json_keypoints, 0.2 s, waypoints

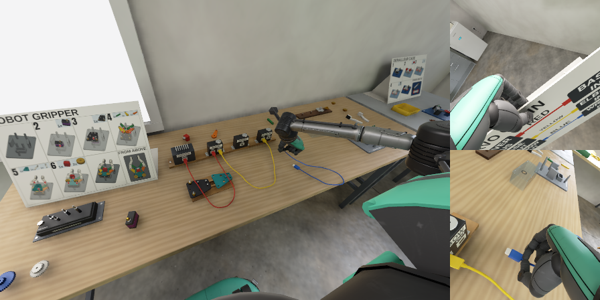R 481 -486 39, 18 6 -98, -7 -99 -7, 0, tips 17 39 107, 19 51 108, 6 45 63, -10 43 56, -22 42 51. L 104 623 380, -7 -14 -99, -45 -88 15, 0, tips 14 -39 125, 19 -52 126, 4 -52 125, -14 -51 122, -27 -53 109. Base. Camera 111 -32 534, 66 -29 -69, -38 -93 3
{"right": {"points": [459.8, -492.7, 157.2, 482.1, -475.8, 40.0, 480.6, -495.7, 38.6], "thumb": [16.7, 38.9, 106.5], "index": [19.1, 51.2, 108.3], "middle": [6.2, 44.9, 63.2], "ring": [-10.2, 42.6, 56.2], "little": [-21.9, 42.1, 51.2]}, "left": {"points": [112.5, 639.5, 498.9, 99.8, 614.5, 381.8, 108.8, 632.1, 378.8], "thumb": [14.2, -38.8, 124.7], "index": [19.1, -51.5, 125.6], "middle": [3.9, -51.7, 124.6], "ring": [-13.6, -50.6, 121.9], "little": [-27.3, -53.4, 108.9]}, "base": [0.0, 0.0, 0.000]}

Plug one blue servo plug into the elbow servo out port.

{"right": {"points": [456.6, -488.5, 157.6, 480.5, -471.4, 40.8, 477.9, -491.2, 39.1], "thumb": [17.7, 43.9, 104.0], "index": [20.1, 46.2, 104.8], "middle": [6.2, 44.9, 62.3], "ring": [-10.6, 42.2, 56.5], "little": [-21.5, 42.1, 51.1]}, "left": {"points": [112.4, 639.1, 499.9, 99.7, 614.1, 382.8, 108.7, 631.7, 379.8], "thumb": [16.4, -58.6, 116.9], "index": [19.6, -36.0, 118.6], "middle": [4.2, -48.5, 123.0], "ring": [-13.0, -49.5, 121.7], "little": [-27.4, -53.5, 108.9]}, "base": [0.0, 0.1, -0.001]}
